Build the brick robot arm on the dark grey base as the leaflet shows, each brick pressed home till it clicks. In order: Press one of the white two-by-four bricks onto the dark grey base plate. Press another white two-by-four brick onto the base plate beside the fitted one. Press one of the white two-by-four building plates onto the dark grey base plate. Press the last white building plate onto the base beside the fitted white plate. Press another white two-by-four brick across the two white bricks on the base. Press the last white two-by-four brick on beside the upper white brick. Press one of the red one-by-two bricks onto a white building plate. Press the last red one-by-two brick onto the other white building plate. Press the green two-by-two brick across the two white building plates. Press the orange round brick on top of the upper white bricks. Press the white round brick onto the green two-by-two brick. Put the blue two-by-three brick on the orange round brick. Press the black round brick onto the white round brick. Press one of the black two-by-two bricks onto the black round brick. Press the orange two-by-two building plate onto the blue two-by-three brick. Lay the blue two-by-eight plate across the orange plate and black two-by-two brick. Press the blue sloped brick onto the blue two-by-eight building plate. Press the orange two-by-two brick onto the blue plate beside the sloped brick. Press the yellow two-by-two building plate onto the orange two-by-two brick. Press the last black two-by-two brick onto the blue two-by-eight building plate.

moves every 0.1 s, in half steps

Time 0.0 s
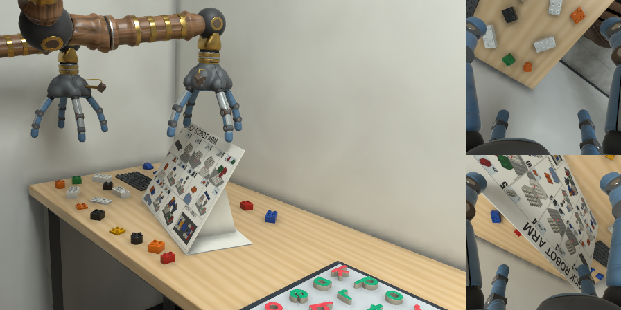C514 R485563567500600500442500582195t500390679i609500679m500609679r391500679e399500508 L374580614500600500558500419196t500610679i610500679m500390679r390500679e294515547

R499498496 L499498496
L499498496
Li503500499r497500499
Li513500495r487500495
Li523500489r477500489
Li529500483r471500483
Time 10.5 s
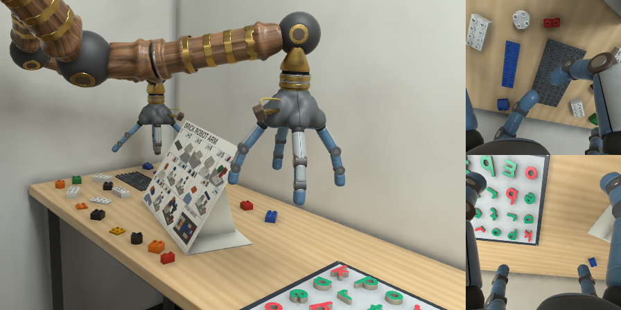C514 R532568474500600500491500600195t500390679i609500679m500609679r391500679e429514478 L439607656504600499524498403030t500525663i646500658m500476663r354500657e355518593

L588542525511496474500
L564538515511496474500
L539532506510496476500
L519518501508498485500
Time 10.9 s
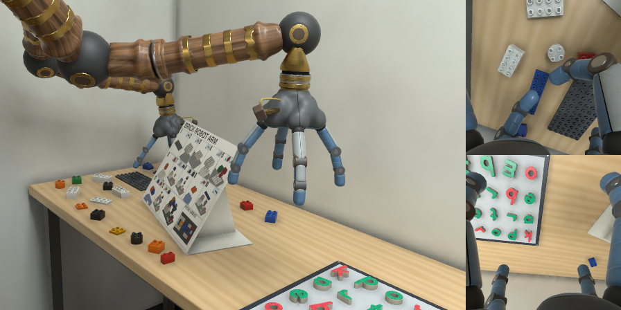C514 R532568474500600500491500600195t500390679i609500679m500609679r391500679e428515478 L454616661521598505527499404030t500525663i646500658m500476663r354500657e362524590

L505504496
hold
hold
hold
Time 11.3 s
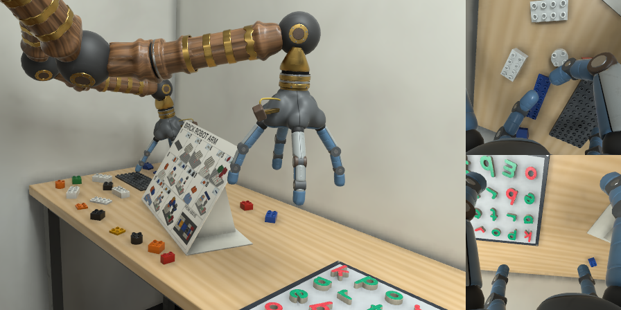C514 R532568474500600500491500600195t500390679i609500679m500609679r391500679e429514478 L455616661523597507527500404030t500525663i646500658m500476663r354500657e362525589

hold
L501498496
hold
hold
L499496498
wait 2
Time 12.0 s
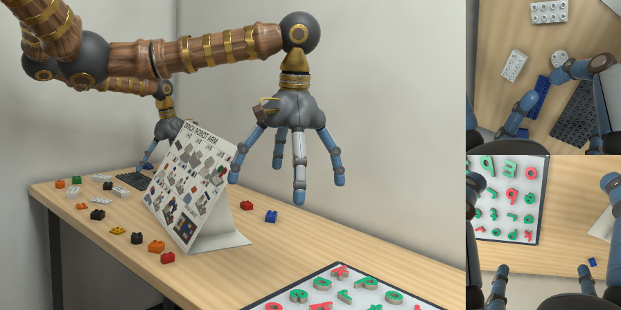C514 R532568474500600500491500600195t500390679i609500679m500609679r391500679e429514478 L456616661523597507527500404030t500525663i646500658m500476663r354500657e362525589

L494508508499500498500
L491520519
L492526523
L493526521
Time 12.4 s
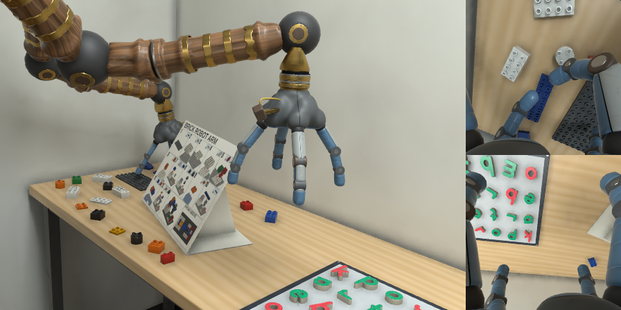C514 R532568474500600500491500600195t500390679i609500679m500609679r391500679e429514478 L455621664524597506527499404030t500525663i646500658m500476663r354500657e365524590

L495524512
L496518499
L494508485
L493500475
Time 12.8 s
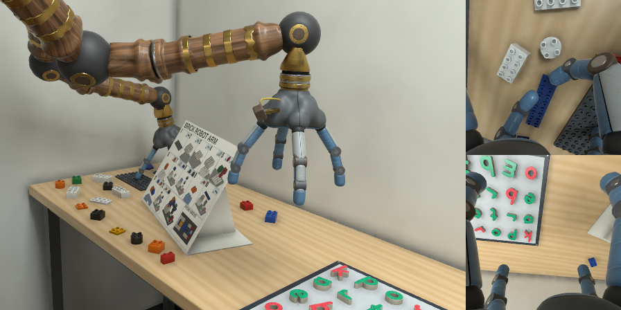C514 R532568474500600500491500600195t500390679i609500679m500609679r391500679e429514478 L454625665524597506527500404030t500525663i646500658m500476663r354500657e366525590

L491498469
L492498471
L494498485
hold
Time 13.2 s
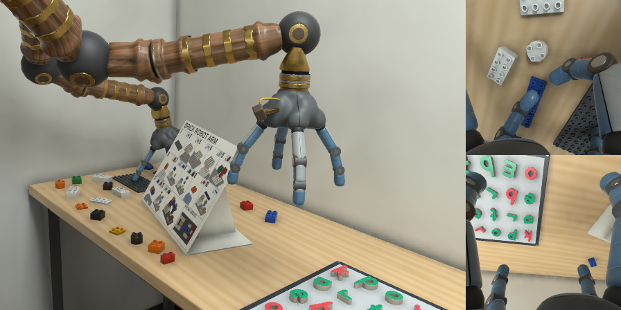C514 R531568474500600500491500600195t500390679i609500679m500609679r391500679e429514478 L453625660524597507527500404030t500525663i646500658m500476663r354500657e363527586

hold
hold
L497486497r501500501
L497474497501500502500
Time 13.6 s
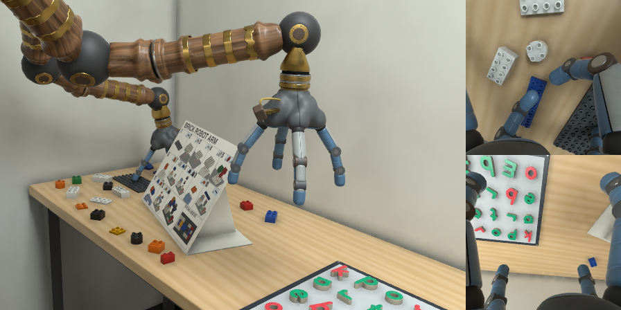C514 R532568474500600500491500600195t500390679i609500679m500609679r391500679e429514478 L453624660523597506527500404030t500525663i646500658m500476663r354500657e363527586

L499468498497500513500
L501468498492500525500
L504474499490500530500
L500480500492498529500t500503500m500497500
